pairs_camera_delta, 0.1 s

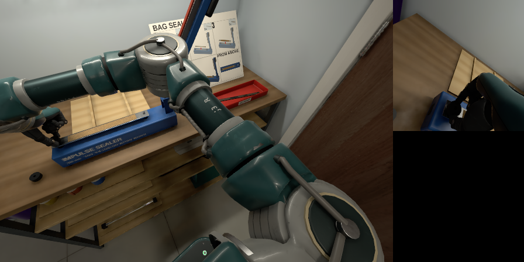R -417 23 470, 0 65 76, -38 -70 60, 9, tips 13 30 124, 15 65 125, 7 44 68, -10 40 60, -21 40 54. Base. Camera 472, 0 -64 -77

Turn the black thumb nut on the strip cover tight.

position x=-1 y=+1 z=-1 rotation rx=+0.4 ry=+18.9 rz=+22.4 grip=-9 thumb thumb_x=+4 thumb_y=+13 thumb_z=-4 index index_x=+2 index_y=-13 index_z=-4 middle middle_x=+0 middle_y=+0 middle_z=-2 ring ring_x=+0 ring_y=+0 ring_z=-2 little little_x=+0 little_y=+0 little_z=-1 | base forward=+0 left=+0 turn_left=+0.0
